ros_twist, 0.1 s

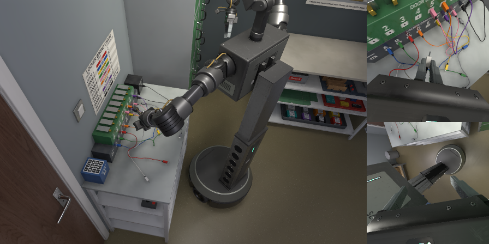R 316 -140 480, -34 44 -83, 59 -59 -55, 110. L 304 561 174, 53 -9 -84, -16 -99 0, 11. Base. Camera -506 1051 1348, 44 -46 -77, -68 -73 5

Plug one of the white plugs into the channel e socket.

right_twist: {linear: {x: 0.000, y: 0.000, z: 0.000}, angular: {x: 0.00, y: 0.00, z: 0.00}}
right_gripper: {position: 0.110}
left_twist: {linear: {x: 0.147, y: -0.079, z: -0.031}, angular: {x: -0.02, y: 0.01, z: 1.48}}
left_gripper: {position: 0.000}
cmd_vel: {linear: {x: 0.000, y: 0.000}, angular: {z: 0.00}}
